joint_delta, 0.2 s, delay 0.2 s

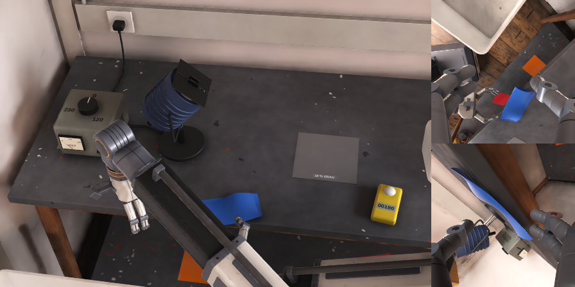R joints -43 68 52 -76 -62 -36, 578 36 27, 84 -38 -37, 0 70 -71, 73, tips 0 -47 145, 12 43 147, -12 43 147. L joints 9 108 199 0 -108 162, 633 258 242, 0 0 -100, 99 -16 0, 70, tips 0 45 145, 12 -43 147, -12 -43 147. Torso joints 664. Camera -282 581 1453, 59 -36 -73, -57 -82 -6

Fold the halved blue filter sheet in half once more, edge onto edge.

R502490501494509450491t500507500i500495500m500494500 Lt500500500i500500500m500500500
